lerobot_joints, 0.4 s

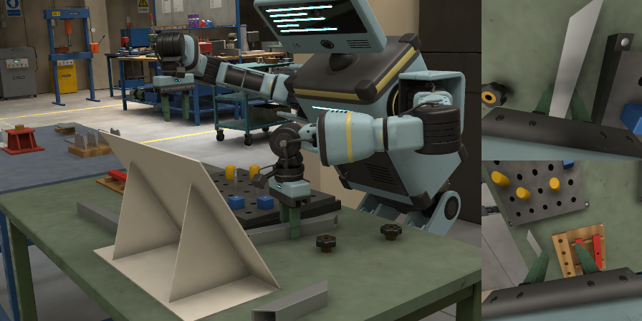R joints 145 49 -88 92 106 -107 -44, 530 -293 219, 0 1 -100, 100 0 0, 51. L joints 124 46 -94 97 90 -87 39, 550 255 14, 0 0 -100, -19 -98 0, 31. Torso joints 307. Base. Camera 1330 1235 465, -54 -81 -22, -82 56 -5
{"right_j1.pos": 144.9, "right_j2.pos": 48.7, "right_j3.pos": -88.4, "right_j4.pos": 91.9, "right_j5.pos": 105.5, "right_j6.pos": -106.8, "right_j7.pos": -44.2, "right_grip.pos": 47, "left_j1.pos": 124.0, "left_j2.pos": 46.4, "left_j3.pos": -93.8, "left_j4.pos": 96.9, "left_j5.pos": 89.8, "left_j6.pos": -86.6, "left_j7.pos": 39.4, "left_grip.pos": 28, "t1.pos": 307.0, "forward.pos": 0.0, "left.pos": 0.0, "turn_left.pos": 0.0}

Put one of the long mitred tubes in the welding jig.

{"right_j1.pos": 144.9, "right_j2.pos": 48.8, "right_j3.pos": -88.3, "right_j4.pos": 92.0, "right_j5.pos": 105.5, "right_j6.pos": -106.9, "right_j7.pos": -44.6, "right_grip.pos": 47, "left_j1.pos": 125.2, "left_j2.pos": 46.4, "left_j3.pos": -93.0, "left_j4.pos": 97.1, "left_j5.pos": 90.8, "left_j6.pos": -88.2, "left_j7.pos": 39.5, "left_grip.pos": 0, "t1.pos": 307.1, "forward.pos": 0.0, "left.pos": 0.0, "turn_left.pos": 0.0}
